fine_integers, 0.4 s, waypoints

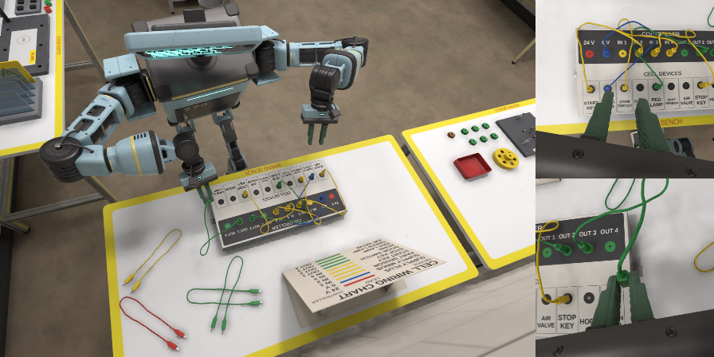R 483 -132 158, 50 6 -86, 4 -100 -4, 12. L 474 266 282, 40 -15 -90, -35 -94 0, 28. Base. Camera 894 -157 1056, -40 24 -88, 41 91 7
48326,-13154,15783,-29820,-492,-8067,1182,47353,26590,28224,29446,-5240,6618,2779,0,0,0

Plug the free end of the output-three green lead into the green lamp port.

47335,-11855,14631,-28509,-4428,-9061,0,47360,26600,28213,29447,-5238,6617,2779,1,14,-1
